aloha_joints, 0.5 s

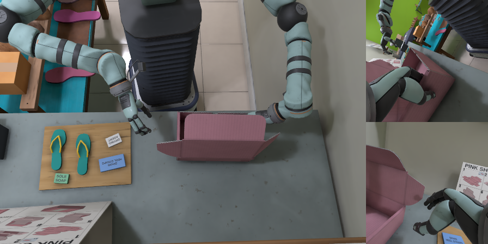R joints 80 66 -82 120 34 -59 141, 555 -116 157, 35 51 -79, 93 -22 28, 44, tips 13 11 104, 18 68 105, 3 67 105. L joints 67 47 -52 55 137 -88 -72, 600 222 54, 23 -6 -97, 25 97 0, 3, tips 14 -32 104, 19 -48 105, 3 -47 105. Torso joints 263. Base. Camera 857 -96 981, -33 10 -94, 19 98 4
[1.164, 0.815, -0.907, 0.964, 2.388, -1.545, -1.248, 0.04, 0.014, -0.032, 0.104, 0.019, -0.048, 0.105, 0.003, -0.047, 0.105, 1.389, 1.159, -1.426, 2.089, 0.586, -1.029, 2.455, 0.55, 0.013, 0.011, 0.104, 0.018, 0.068, 0.105, 0.003, 0.067, 0.105, 0.263, 0.000, 0.000, 0.000]

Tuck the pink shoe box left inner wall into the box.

[1.175, 0.827, -0.909, 0.981, 2.396, -1.552, -1.226, 0.08, 0.014, -0.030, 0.104, 0.019, -0.049, 0.105, 0.003, -0.048, 0.105, 1.417, 1.160, -1.453, 1.915, 0.597, -0.879, 2.371, 0.55, 0.013, 0.010, 0.104, 0.018, 0.068, 0.105, 0.003, 0.068, 0.105, 0.263, 0.000, 0.000, 0.000]
